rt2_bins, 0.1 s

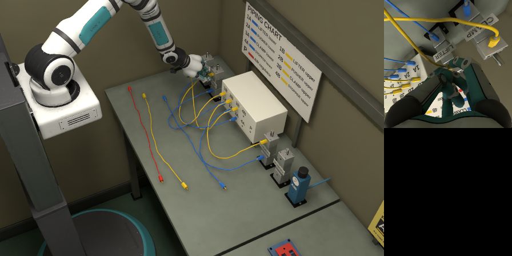R 717 135 149, 71 -5 -70, 70 -5 71, 24, tips 0 32 90, 16 -5 146, -3 -11 124, 8 -14 107, -16 -5 147. Base. Camera -77 -1137 1398, 34 60 -73, 87 -49 0

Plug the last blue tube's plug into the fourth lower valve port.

0 127 128 129 128 128 128 206 128 128 128 128 128 128 128 128 128 128 128 128 128 128 128 128 128 128
